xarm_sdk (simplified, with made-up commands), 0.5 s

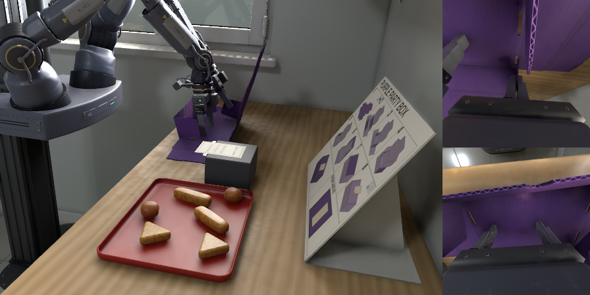R 515 65 16, 14 0 -99, -1 100 0, 85. L 559 215 60, 60 3 -80, -5 100 0, 2. Base. Camera 817 -1092 437, -19 90 -38, 97 23 5
right.set_servo_cartesian([515.2, 64.6, 16.0, 180.0, 7.9, -179.3])
right.set_gripper_position(659)
left.set_servo_cartesian([558.8, 215.4, 60.0, -179.9, 37.3, -177.2])
left.set_gripper_position(19)
base.move(0.0, 0.0, 0.0)

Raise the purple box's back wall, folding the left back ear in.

right.set_servo_cartesian([515.2, 63.3, 7.5, 180.0, 7.9, -179.4])
right.set_gripper_position(660)
left.set_servo_cartesian([543.3, 213.2, 44.4, -179.9, 32.0, -177.6])
left.set_gripper_position(32)
base.move(0.1, -0.1, 0.0)
